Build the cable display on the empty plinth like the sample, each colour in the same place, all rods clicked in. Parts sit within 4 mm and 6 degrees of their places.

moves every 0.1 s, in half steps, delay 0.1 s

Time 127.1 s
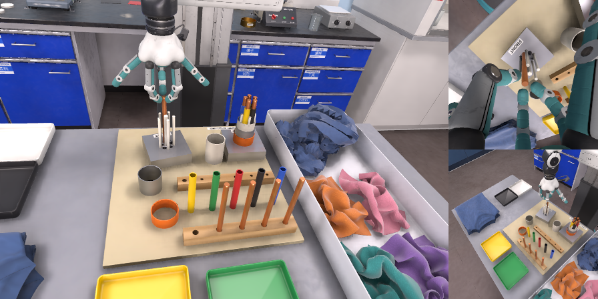C539 R469591403501600501521500402022t500481646i609464632m511516646r489515646l390464631e475433435

R508462480i504499496
R521468461l499500499
R534482441
R542498431
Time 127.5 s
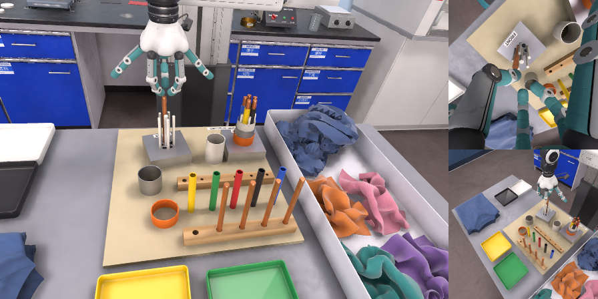C539 R472584396501600500521500402022t500481646i609464632m511515646r489515646l388463630e478430440

R544504425
R543502423
R540500423498500501500
R541500424
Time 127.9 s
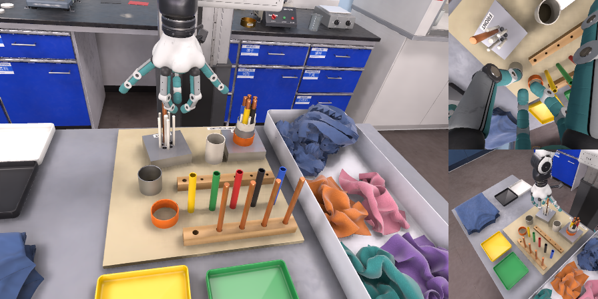C539 R482585379500600501521501402022t500481646i609465633m511515646r489515646l387463629e483434433

R542500426
R543498428
R542496431
R541494433
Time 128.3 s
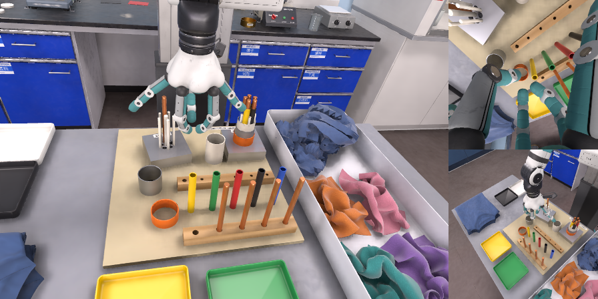C539 R491585363500600501521501402022t500481646i609465633m511515646r489515646l387463629e488440425

R538492437
R537490439
R536492442
R532498447
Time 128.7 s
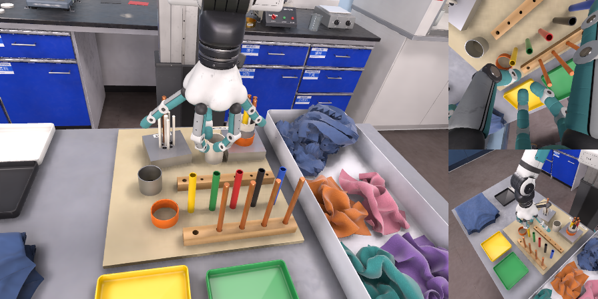C539 R500583349500600501521501402022t500481646i609465633m511515646r489515646l387463629e492446419

R527506451
R525512455
R517520467
R510526480
